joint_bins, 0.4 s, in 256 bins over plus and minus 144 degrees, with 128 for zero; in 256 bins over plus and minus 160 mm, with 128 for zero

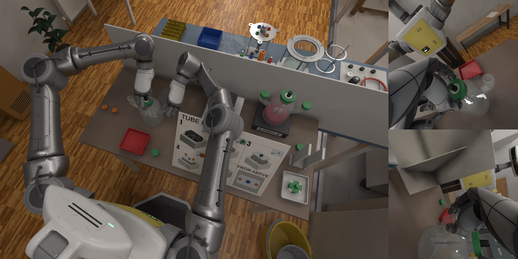R joints 100 17 -116 45 -9 107 6, 566 81 128, -31 49 -82, -93 -33 16, 25, tips 15 29 134, 26 70 135, 7 71 135, -11 47 60. L joints 98 54 -79 91 141 -103 -108, 561 173 185, 0 -2 -100, 98 18 0, 58, tips 12 -13 134, 26 -88 135, 7 -87 135, -11 -47 60. Torso joints 656. Base. Camera 185 -205 931, 38 16 -91, 35 -94 -2

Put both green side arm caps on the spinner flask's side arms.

130 133 128 131 128 130 132 137 127 120 128 128 137 128 128 137 128 128 126 134 132 127 129 127 132 126 132 164 128 129 128 128 128 128 128 128 128 128 130 134 126 128 128 128
